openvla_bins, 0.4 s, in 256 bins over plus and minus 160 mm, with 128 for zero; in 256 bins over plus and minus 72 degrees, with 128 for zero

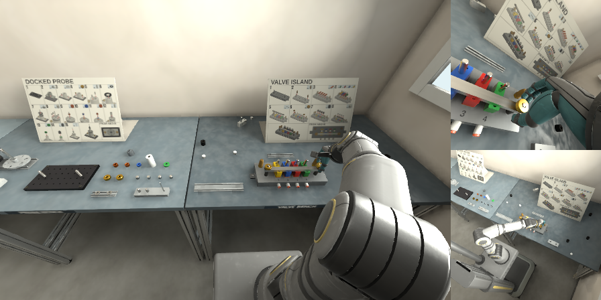R 355 57 614, 1 73 69, 36 -64 68, 34, tips 13 16 105, 17 63 106, 4 63 106. Base. Camera 551, 0 -72 -69

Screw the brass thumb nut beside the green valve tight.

127 128 128 128 70 72 108 128 128 128 128 128 128 128 128 128 128 128 128
